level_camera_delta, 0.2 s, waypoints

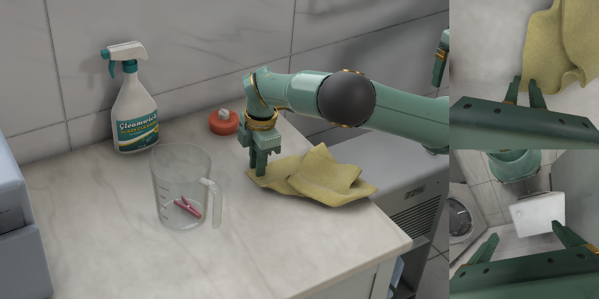R 552 815 1288, 0 100 0, -87 0 -49, 110. L 86 935 1089, -1 100 0, 40 0 -92, 20. Camera 1750, 1 63 78, 100 -1 0

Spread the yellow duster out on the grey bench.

R499500500 L500504500500500500495
